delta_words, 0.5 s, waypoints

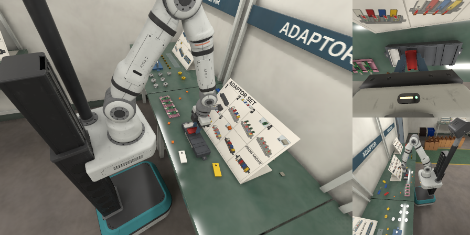R 152 623 556, -6 100 6, 33 7 -94, 29. Base. Camera 1480, 5 70 71, 100 -7 0

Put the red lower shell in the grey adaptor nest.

R right 1 down 6 near 1 tipaway 0 close 29
